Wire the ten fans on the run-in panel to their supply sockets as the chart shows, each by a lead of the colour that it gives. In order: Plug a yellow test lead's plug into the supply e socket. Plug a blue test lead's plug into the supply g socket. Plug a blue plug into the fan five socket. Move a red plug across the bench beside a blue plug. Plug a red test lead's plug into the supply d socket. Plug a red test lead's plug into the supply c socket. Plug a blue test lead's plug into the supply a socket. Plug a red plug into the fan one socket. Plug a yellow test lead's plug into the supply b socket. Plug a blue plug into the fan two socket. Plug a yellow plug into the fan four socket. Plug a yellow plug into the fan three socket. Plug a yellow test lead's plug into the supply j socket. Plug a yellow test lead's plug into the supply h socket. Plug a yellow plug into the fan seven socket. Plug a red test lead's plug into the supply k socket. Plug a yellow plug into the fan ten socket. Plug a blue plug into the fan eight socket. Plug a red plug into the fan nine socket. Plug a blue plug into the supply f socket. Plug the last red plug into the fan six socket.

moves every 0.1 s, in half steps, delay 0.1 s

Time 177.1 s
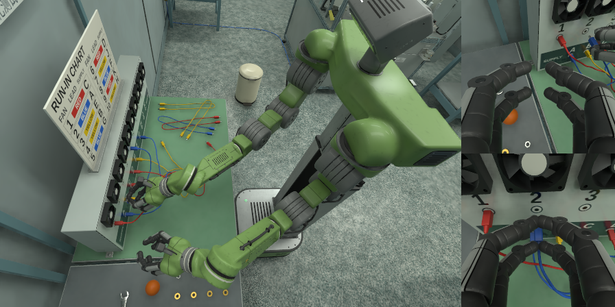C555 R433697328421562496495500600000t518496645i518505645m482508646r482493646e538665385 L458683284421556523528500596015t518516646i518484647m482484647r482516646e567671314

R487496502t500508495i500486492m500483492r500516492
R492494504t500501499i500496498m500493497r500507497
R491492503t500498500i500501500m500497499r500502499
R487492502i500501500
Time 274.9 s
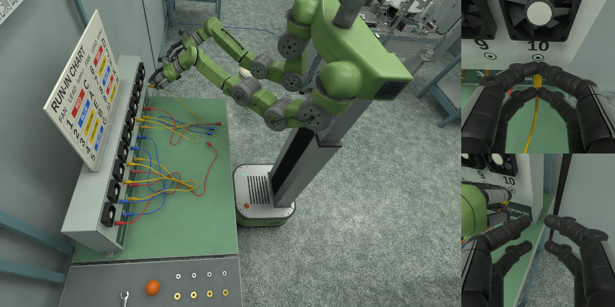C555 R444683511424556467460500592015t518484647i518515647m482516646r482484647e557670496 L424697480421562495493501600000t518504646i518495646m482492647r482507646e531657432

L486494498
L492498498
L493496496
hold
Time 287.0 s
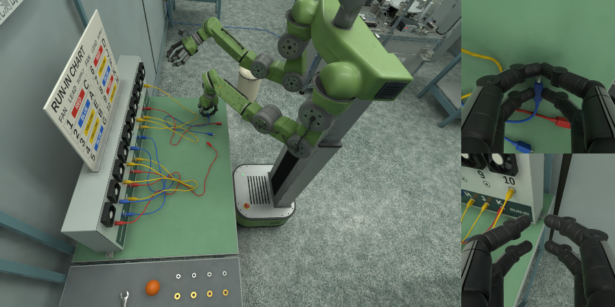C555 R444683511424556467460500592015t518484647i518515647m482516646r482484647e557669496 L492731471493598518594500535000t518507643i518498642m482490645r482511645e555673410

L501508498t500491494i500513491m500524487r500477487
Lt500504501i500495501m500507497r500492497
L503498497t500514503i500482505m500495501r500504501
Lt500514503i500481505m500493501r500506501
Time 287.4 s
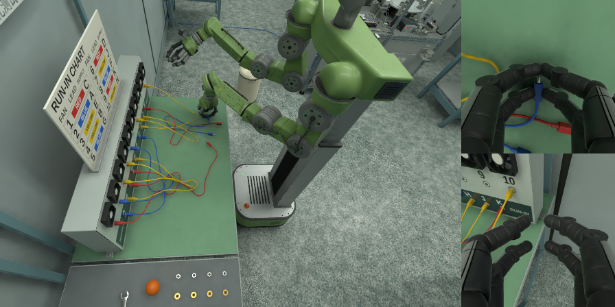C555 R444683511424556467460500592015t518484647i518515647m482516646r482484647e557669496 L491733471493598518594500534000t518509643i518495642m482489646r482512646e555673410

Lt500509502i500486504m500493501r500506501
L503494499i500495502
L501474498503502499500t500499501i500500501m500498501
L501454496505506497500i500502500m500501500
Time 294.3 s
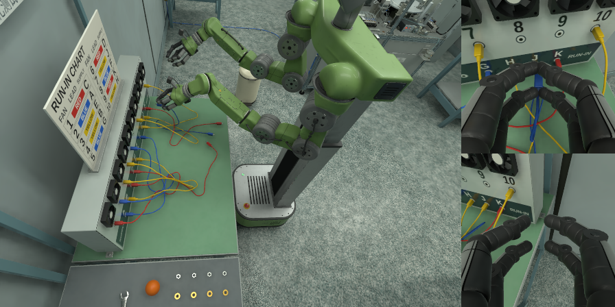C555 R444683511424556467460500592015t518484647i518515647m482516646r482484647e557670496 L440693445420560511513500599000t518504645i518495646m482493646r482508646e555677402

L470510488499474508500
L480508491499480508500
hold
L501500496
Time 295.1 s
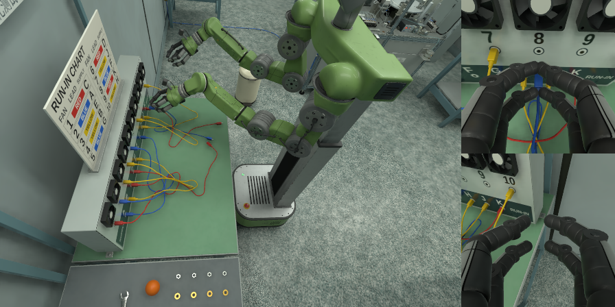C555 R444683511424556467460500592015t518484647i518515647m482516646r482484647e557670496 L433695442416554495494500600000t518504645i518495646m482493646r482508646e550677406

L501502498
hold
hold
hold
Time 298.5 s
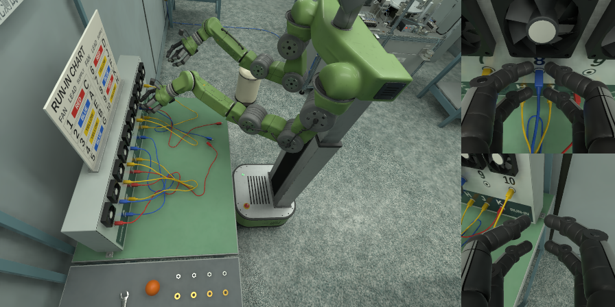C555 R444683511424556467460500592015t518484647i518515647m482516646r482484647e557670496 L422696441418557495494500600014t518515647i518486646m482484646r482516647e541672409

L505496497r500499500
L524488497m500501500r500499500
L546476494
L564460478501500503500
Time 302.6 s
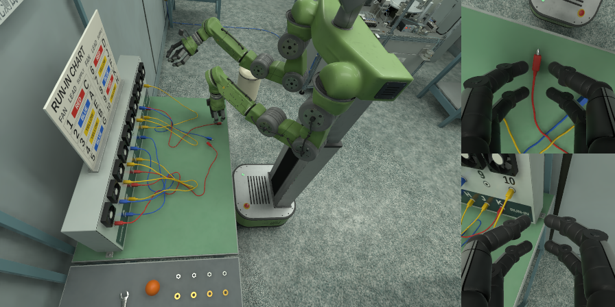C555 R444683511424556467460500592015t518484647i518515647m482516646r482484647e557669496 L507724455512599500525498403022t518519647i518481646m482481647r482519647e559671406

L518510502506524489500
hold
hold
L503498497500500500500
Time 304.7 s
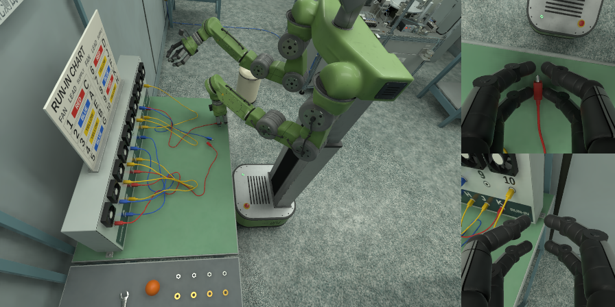C555 R444683511424556467460500592015t518484647i518515647m482516646r482484647e557669496 L512733458520598504519501402004t518510646i518490646m482487646r482513646e560675406

Lt500502501i500498501r500497501
Lr500497501
Lr500496501
Lm500503500r500496500
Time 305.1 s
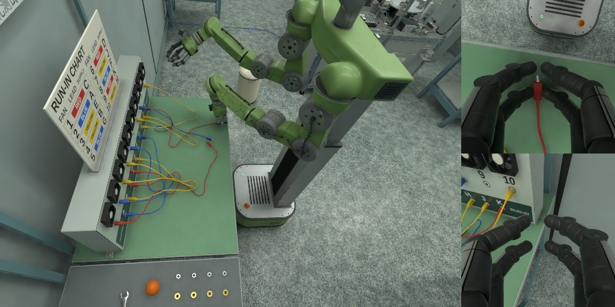C555 R444683511424556467460500592015t518484647i518515647m482516646r482484647e557669496 L512732458519598504519501402005t518510646i518490646m482487647r482512647e560675406

Lm500504500
hold
L503492499498496499500m500505499r500496499
L502468501498490499500
L493460508497472501500r500495498
L486474519496446505500m500506498
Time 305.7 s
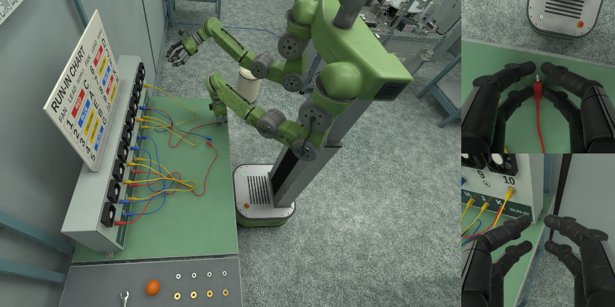C555 R444683511424556467460500592015t518484647i518515647m482516646r482484647e557669496 L512728458519598505525500403005t518510646i518489646m482488648r482512648e559672406

L481492527496428507500m500506497r500494498
L476498528498422508500e495500509
L472500527498420506500m500507497e494502506
L471502524501418504500r500493497e494500506
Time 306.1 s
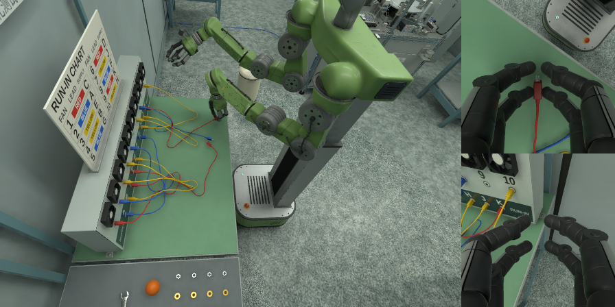C555 R444683511424556467460500592015t518484647i518515647m482516646r482484647e557669496 L508727463512599509564499423005t518510646i518489646m482488647r482512648e559671408

L471500524503418503500m500507497e496498505
L472500522505418504500
L470500520508420502500m500508497r500493497
L472500516508422501500
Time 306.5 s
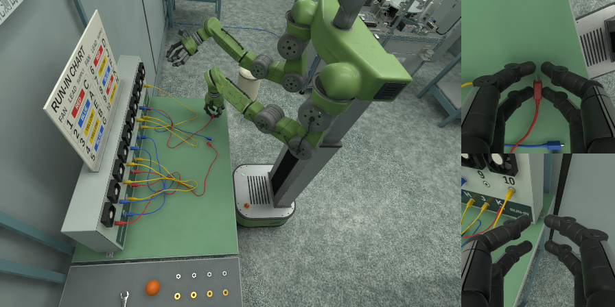C555 R444683511424556467460500592015t518484647i518515647m482516646r482484647e557670496 L500727469502599515598501480005t518510646i518489646m482488647r482512647e557670410

L475500513508430501500m500508497r500492497
L480500510508444501500
L490506505506464502500m500509496r500492496
L496516501
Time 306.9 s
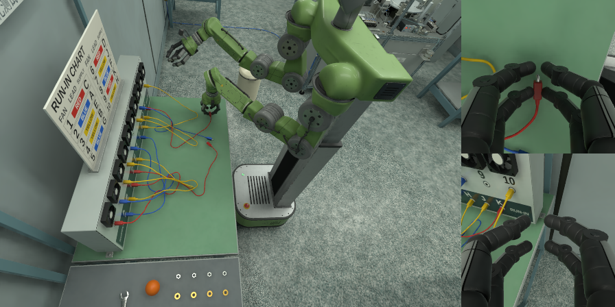C555 R444683511424556467460500592015t518484647i518515647m482516646r482484647e557670496 L495728472495598519597500523005t518510646i518489646m482488647r482512647e556670410

L501520498r500491496
L503518499m500509496
L503510499t500506500i500494500m500503497r500497497
L503504499500500500500t500507500i500493500m500501497r500499497
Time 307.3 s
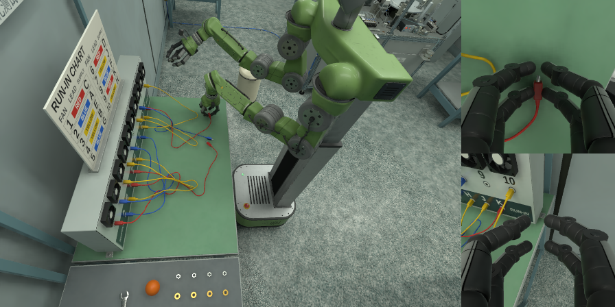C555 R444683511424556467460500592015t518484647i518515647m482516646r482484647e557670496 L494732473493598520596501529005t518510646i518489646m482488647r482512647e557671410

Lm500500497r500500497
Lm500500498r500500498
L503484497503502499500m500499499r500501499
L501456496505504497500m500498500r500501500
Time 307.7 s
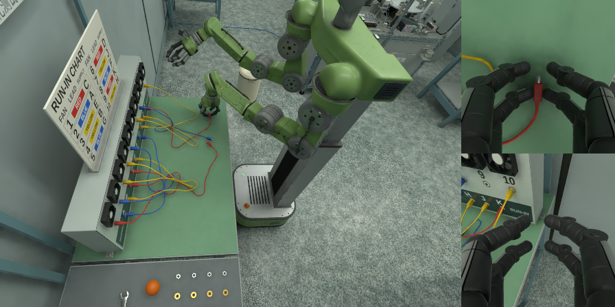C555 R444683511424556467460500592015t518484647i518515647m482516646r482484647e557670496 L494732473493598520596500529018t518517646i518483646m482487644r482513644e557671410

L501448492514516494500m500498501r500502501
L497462482533534488500m500497502r500502502
L495482475547546484500r500503502
L494488473553548485500m500498502
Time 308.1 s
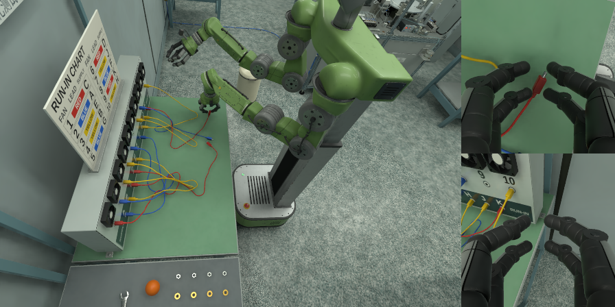C555 R444683511424556467460500592015t518484647i518515647m482516646r482484647e557670496 L494724471504593536599491512019t518517646i518482646m482484645r482516645e554670404

L494494473554546490500r500501501
L495500475554540494500
L497506476552534496500
L497510478551530499500
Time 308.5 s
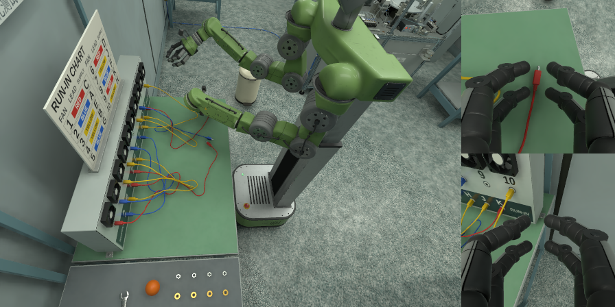C555 R444683510424556467460500592015t518484647i518515647m482516646r482484647e557670496 L493722467524576561597486479019t518517646i518482646m482482647r482517646e550672399

L497510478548526501500
L498510480542520501500
L499506485531514502500
hold
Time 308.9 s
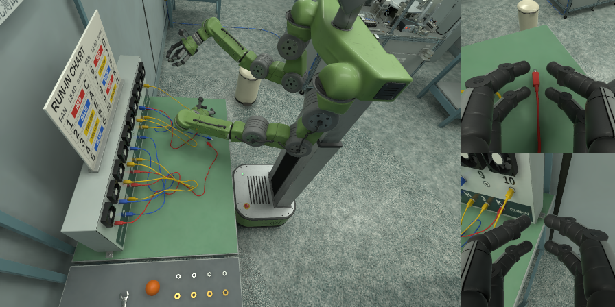C555 R444683511424556467460500592015t518484647i518515647m482516646r482484647e557670496 L492724464537552577591497458019t518517646i518482646m482482647r482517647e542676396

hold
hold
hold
hold
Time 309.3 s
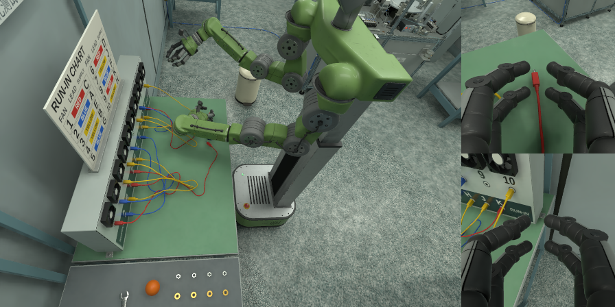C555 R444683511424556467460500592015t518484647i518515647m482516646r482484647e557670496 L492724463539547579590500456019t518517646i518482646m482482647r482517647e541676395

L500500500
hold
hold
hold
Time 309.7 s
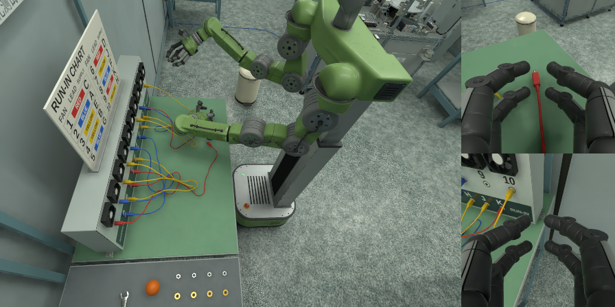C555 R444683511424556467460500592015t518484647i518515647m482516646r482484647e557670496 L492724463539547579590500456019t518517646i518482646m482482647r482517647e541676395

L508512509497494501500t500498500i500502500m500502500r500498500
L511526518492490504500t500496499i500506498m500507498r500494498
L514532521492488504500t500499500i500502500m500502500r500499500
L512526521492488504500
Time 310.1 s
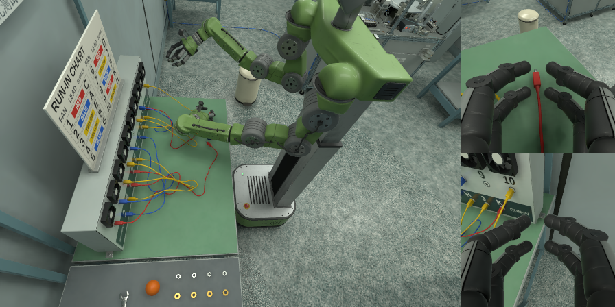C555 R444683511424556467460500592015t518484647i518515647m482516646r482484647e557670496 L493727465536549579591500459015t518515646i518484646m482484647r482515646e543678396

L508516513495490503500r500502501
L503504503
Lm500498500
Lt500498500i500502500m500502500r500498500
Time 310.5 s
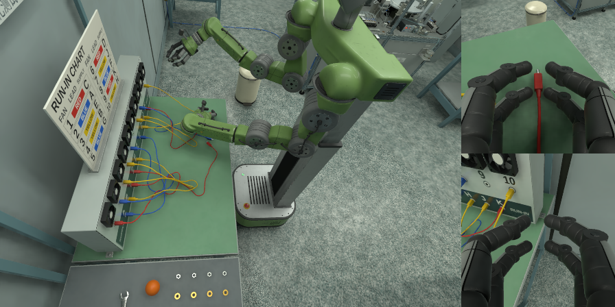C555 R444683511424556467460500592015t518484647i518515647m482516646r482484647e557670496 L494730468530553580594500465015t518516646i518485646m482486646r482515646e547680396

Lt500495500i500504500m500504500r500496500
Li500504500
Lt500495500i500505500m500505500r500495500
Lt500495500i500505500m500505500r500495500
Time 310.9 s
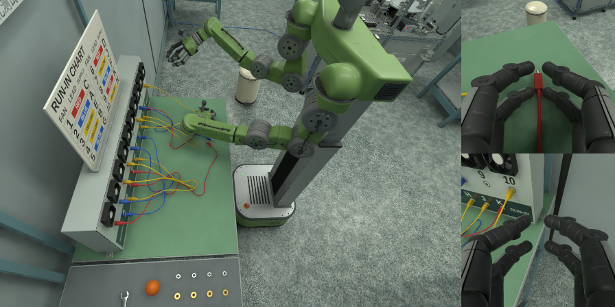C555 R444683511424556467460500592015t518484647i518515647m482516646r482484647e557670496 L494730468530553580594500465006t518511646i518489646m482489647r482513647e548680396

Li500505500m500505500r500495500
Lt500495500i500505500m500505500r500494500
Lt500499500i500501500m500502499r500497499
Lt500492496i500512494m500514493r500486493
Lt500488493i500518489m500519489r500480489
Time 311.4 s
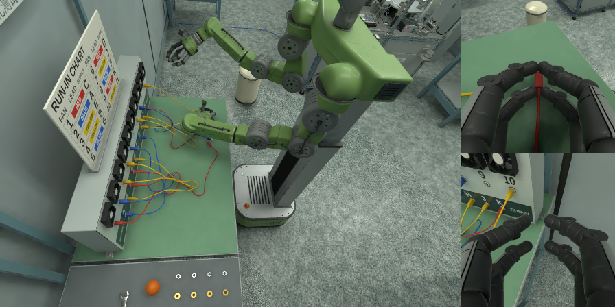C555 R444683511424556467460500592015t518484647i518515647m482516646r482484647e557670496 L494730468530553580594500465000t518505646i518494646m482493646r482510646e547680396

Lt500485491i500523487m500524487r500475487
Lt500476485i500534476m500536476r500463476
Lt500469478i500543465m500544464r500455465
hold
hold
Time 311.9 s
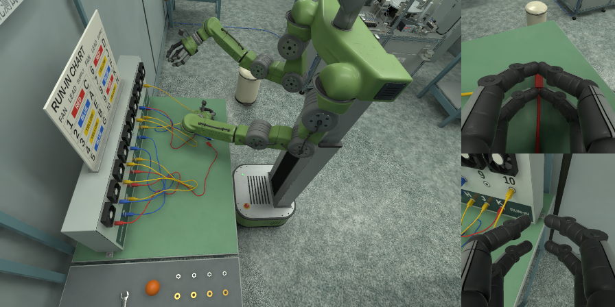C555 R444683511424556467460500592015t518484647i518515647m482516646r482484647e557670496 L494731468530553580594500465000t518504645i518495645m482494646r482509646e548680396

L499474496497498501500
L496446492496492501500i500542466
L484436497491476501500e530490491
L475442500487458502500e543496491
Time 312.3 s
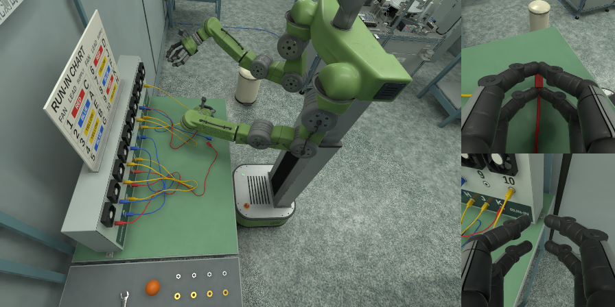C555 R444683511424556467460500592015t518484647i518515647m482516646r482484647e557670496 L492722468523556580596499473000t518504645i518495645m482494646r482509646e551679395

L465446504485448501500e547496492
L458448501487444502500
L450452499487442500500
L444452497488442498500e518492504
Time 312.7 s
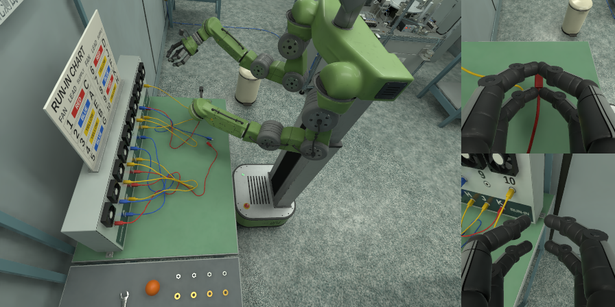C555 R444683511424556467460500592015t518484647i518515647m482516646r482484647e557669496 L482712468491565576599499512000t518504645i518495645m482494646r482509646e560677394

Re497500501 L440450496492440499500e508500509
L441452494496440501500e503500511
Re500498500 L442454492497440501500e498504514
L442458492499440502500e492502518
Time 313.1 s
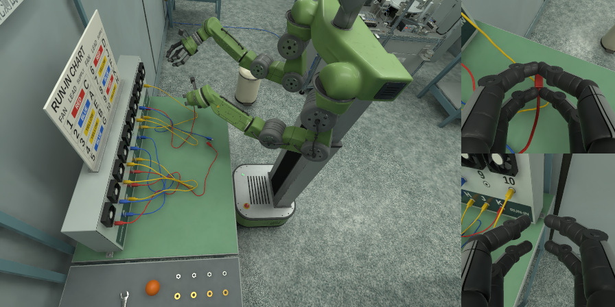C555 R444683511424556467460500592015t518484647i518515647m482516646r482484647e557669496 L470704467465568565588499548000t518504645i518495645m482494646r482509646e561677395

L440464491499438504500
L438472491501438504500
L440476491502440507500
L442480490503440509500
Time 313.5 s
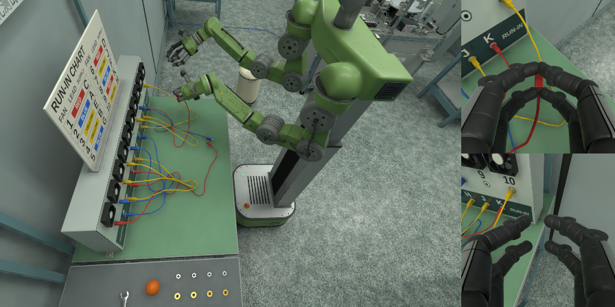C555 R444683511424556467460500592015t518484647i518515647m482516646r482484647e557669496 L454696465437566541555500584000t518504645i518495645m482494646r482509646e558675401

L446486491504444514500
L451492490504450514500
L454500492504458514500
L458504493502462513500
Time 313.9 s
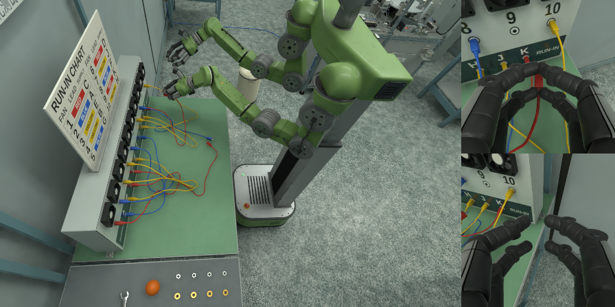C555 R444683511424556467460500592015t518484647i518515647m482516646r482484647e557669496 L443694462421559517521500598000t518504645i518495645m482494646r482509646e553674408

L464508495500468513500
L466508495500470515500
L468510496501474515500
L472508495502478513500
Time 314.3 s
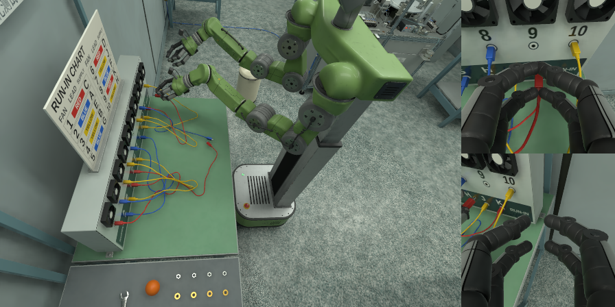C555 R444683511424556467460500592015t518484647i518515647m482516646r482484647e557669496 L434695461414551500500500600000t518504645i518495645m482494646r482509646e549674414

L485506495500486506500
L497502497
hold
hold
